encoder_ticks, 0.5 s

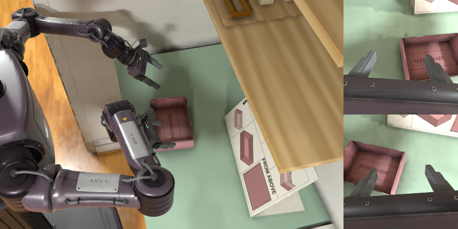R joints 89 27 -103 121 -77 -56 -3, 486 -43 160, 74 7 -67, 10 -100 0, 90. L joints 25 64 -31 117 -46 -26 -98, 552 210 163, 66 -32 -68, -44 -90 0, 90. Torso joints 759. Base. Camera 260 -675 1215, 21 54 -81, 93 -36 1
3059,2351,878,3428,1175,1411,2014,90,2333,2776,1691,3384,1530,1750,937,90,759,0,0,2048

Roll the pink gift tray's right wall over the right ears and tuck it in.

3070,2359,870,3442,1191,1414,1999,90,2326,2785,1695,3385,1539,1767,928,90,760,0,0,2048
